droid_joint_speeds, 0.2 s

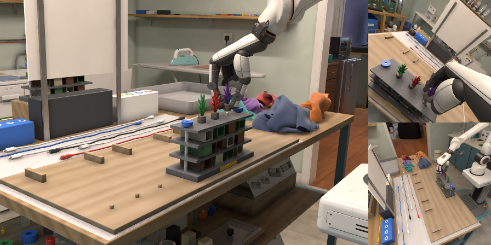R joints 7 -14 132 9 31 -35, 521 -8 1026, 0 -1 -100, 99 11 0, 11, tips 21 49 176, 34 81 178, 8 81 178, -14 61 79, -31 60 72. Torso joints 499. Base. Camera -74 975 1233, 59 -78 -23, -79 -61 3

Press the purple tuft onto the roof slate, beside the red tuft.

[-0.01, 0.01, 0.05, 0.10, -0.08, -0.03, 1.00, 0.000, 0.000, 0.000, 0.000, 0.000, 0.000, 0.000, 0.000, 0.000, 0.000, 0.000, 0.000, 0.000, 0.000, 0.000, 0.000, 0.000, 0.000, 0.00]
